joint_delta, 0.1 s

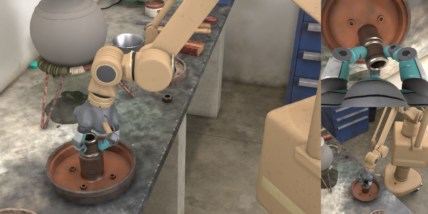R joints -58 53 146 0 74 1, 371 540 114, 14 23 -96, 53 80 27, 37, tips 0 -27 118, 27 15 119, -25 14 119. Torso joints 105. Camera -555 849 838, 74 -40 -55, -48 -87 -1

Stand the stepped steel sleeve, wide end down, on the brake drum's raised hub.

R500499500500500500485t500514492i476489482m524489480
